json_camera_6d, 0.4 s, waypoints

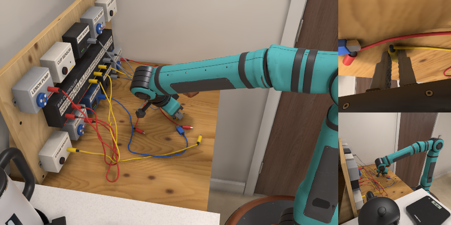R 30 7 1108, 44 42 80, -62 -50 60, 12. Camera 738, -1 -76 -65
{"arm": {"position": [0.030, 0.007, 1.108], "rotation": [-0.653, 0.756, -0.043, -0.619, -0.501, 0.604], "gripper": 0.012}}

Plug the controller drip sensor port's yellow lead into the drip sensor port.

{"arm": {"position": [0.002, -0.142, 1.065], "rotation": [-0.443, 0.877, -0.186, -0.845, -0.339, 0.414], "gripper": 0.000}}
